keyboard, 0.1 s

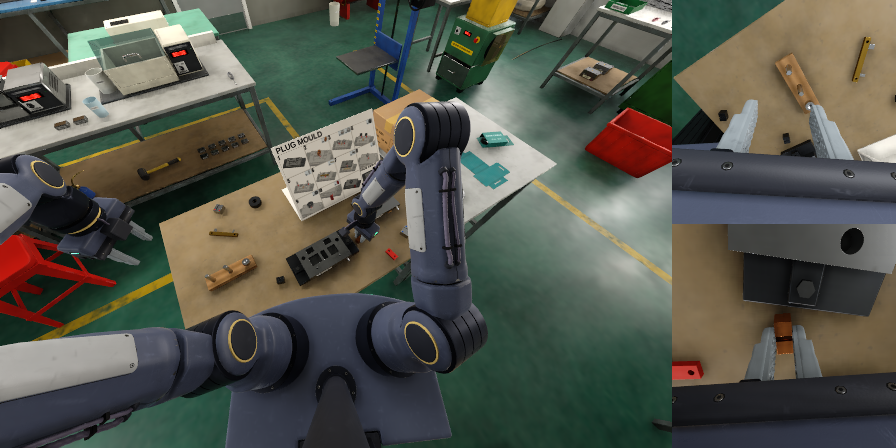R 93 760 384, 0 100 0, -70 0 72, 16. L -450 469 208, 0 100 0, 6 0 100, 50. Base. Camera 786, 0 86 50, 100 0 0

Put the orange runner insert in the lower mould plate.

R> r1 x7
